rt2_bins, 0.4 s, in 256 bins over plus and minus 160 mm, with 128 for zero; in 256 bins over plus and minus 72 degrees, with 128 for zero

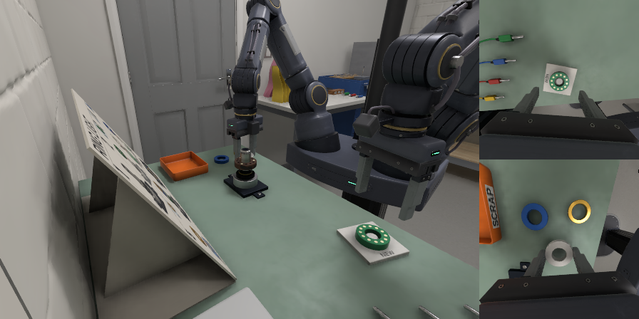R 367 -218 915, 0 0 -100, -100 1 0, 53. L 442 203 983, -1 0 -100, -34 -94 0, 79. Base. Camera 875 302 1223, -62 -67 -41, -73 68 0

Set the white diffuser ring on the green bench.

0 128 128 119 128 128 128 146 128 128 128 128 128 128 72 128 128 128
